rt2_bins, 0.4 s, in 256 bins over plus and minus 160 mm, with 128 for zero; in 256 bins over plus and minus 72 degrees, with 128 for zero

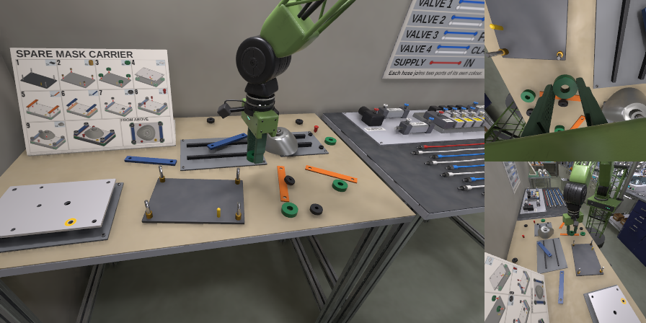R 880 128 86, -1 0 -100, 86 -51 0, 39. Base. Camera 577 558 446, 51 -64 -58, -75 -65 6

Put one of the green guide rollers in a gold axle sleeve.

0 142 153 139 129 128 132 255 128 128 128
